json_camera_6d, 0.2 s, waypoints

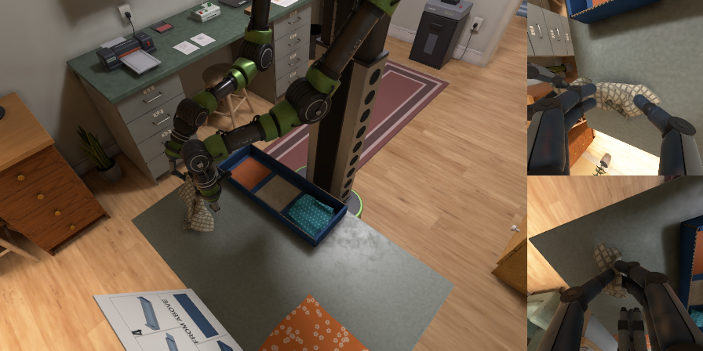R -272 2 1110, 6 78 62, 86 -36 37, 0, tips 0 -7 147, 12 7 148, -12 6 148. L -190 71 1053, -21 29 93, 55 83 -13, 52, tips 0 35 146, 12 -34 147, -12 -34 147. Base. Camera 950, -7 -64 -77
{"right": {"position": [-0.272, 0.002, 1.110], "rotation": [-0.513, -0.510, 0.690, 0.856, -0.363, 0.368], "gripper": 0.000, "thumb": [0.000, -0.007, 0.147], "index": [0.012, 0.007, 0.148], "middle": [-0.012, 0.006, 0.148]}, "left": {"position": [-0.190, 0.071, 1.053], "rotation": [0.810, -0.483, 0.334, 0.546, 0.828, -0.128], "gripper": 0.052, "thumb": [0.000, 0.035, 0.146], "index": [0.012, -0.034, 0.147], "middle": [-0.012, -0.034, 0.147]}, "base": [0.000, 0.000, 0.000]}

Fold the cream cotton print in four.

{"right": {"position": [-0.266, -0.006, 1.085], "rotation": [-0.515, -0.523, 0.679, 0.856, -0.359, 0.372], "gripper": 0.000, "thumb": [0.000, 0.005, 0.142], "index": [0.012, -0.002, 0.144], "middle": [-0.012, -0.004, 0.144]}, "left": {"position": [-0.168, 0.070, 1.029], "rotation": [0.849, -0.431, 0.307, 0.482, 0.869, -0.115], "gripper": 0.052, "thumb": [0.000, 0.035, 0.146], "index": [0.012, -0.034, 0.147], "middle": [-0.012, -0.034, 0.147]}, "base": [0.000, 0.000, 0.000]}
